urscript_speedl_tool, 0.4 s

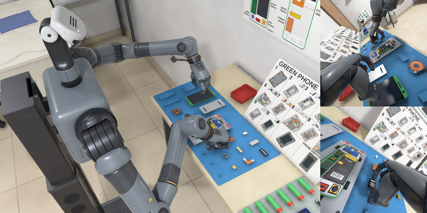R 139 970 750, 0 100 1, 97 0 25, 13, tips 17 26 108, 26 67 109, 6 44 75, -13 40 67. L 93 895 1041, 0 100 0, -51 0 86, 22, tips 17 -19 108, 26 -73 110, 6 -44 75, -13 -40 67. Base. Camera 981, -7 69 72, 99 11 0

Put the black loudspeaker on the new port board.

speedl(in_tool([0.000, 0.000, 0.000, 0.00, 0.00, 0.00]), a=5) # right
rq_move(234) # right
set_thumb([0.002, 0.000, -0.001]) # right
set_index([0.001, -0.008, -0.003]) # right
set_middle([0.000, 0.000, 0.000]) # right
set_ring([0.000, 0.000, 0.000]) # right
speedl(in_tool([0.000, 0.000, 0.000, 0.00, 0.00, 0.00]), a=5) # left
rq_move(195) # left
set_thumb([0.000, 0.000, 0.000]) # left
set_index([0.000, 0.000, 0.000]) # left
set_middle([0.000, 0.000, 0.000]) # left
set_ring([0.000, 0.000, 0.000]) # left
set_base([0.000, 0.000, 0.000])
